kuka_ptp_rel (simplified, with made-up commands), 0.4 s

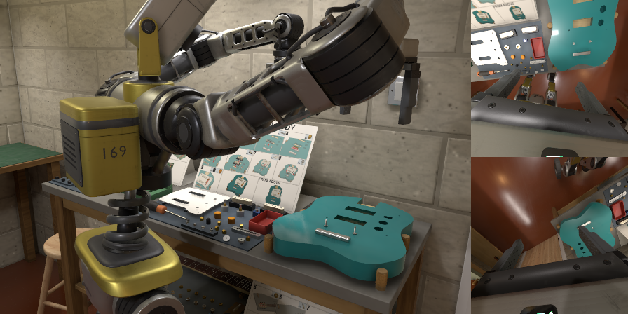R joints 0 112 34 110 -55 111 -146, 296 -360 402, 0 0 -100, 0 100 0, 110. L joints 115 10 -86 84 -67 101 -104, 403 -14 350, 0 0 -100, 0 -100 0, 110. Torso joints 474. Base. Camera -295 -789 503, 56 79 -26, 82 -57 1

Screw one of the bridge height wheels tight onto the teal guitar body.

L: PTP_REL {A1 -0.02, A2 -0.01, A3 -0.01, A4 -0.05, A5 -0.02, A6 0.00, A7 -0.04}
SET_base({forward 0.0, left 0.0, turn_left 14.08})
